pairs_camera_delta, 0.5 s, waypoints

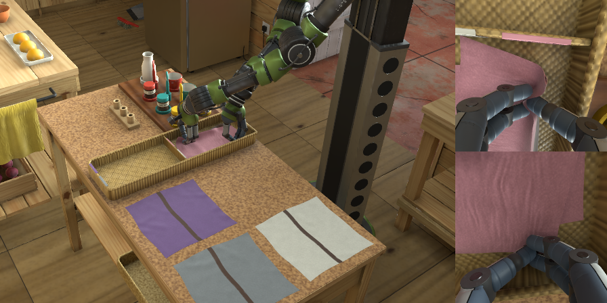R 27 -41 1938, 7 82 57, 83 -37 43, 0, tips 0 -3 144, 12 4 146, -12 4 146. L -149 -46 1927, -12 74 66, -57 -59 57, 0, tips 0 4 141, 12 -7 144, -12 -7 144. Base. Camera 1183, 3 -79 -61

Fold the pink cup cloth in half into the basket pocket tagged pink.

R: position x=-3 y=+2 z=-2 grip=+39 thumb thumb_x=+0 thumb_y=-27 thumb_z=+2 index index_x=+0 index_y=+25 index_z=+1 middle middle_x=+0 middle_y=+25 middle_z=+1 | L: position x=+0 y=+0 z=+0 grip=+1 thumb thumb_x=+0 thumb_y=-12 thumb_z=-6 index index_x=+0 index_y=+9 index_z=-4 middle middle_x=+0 middle_y=+11 middle_z=-5 | base forward=+0 left=+0 turn_left=+0.0
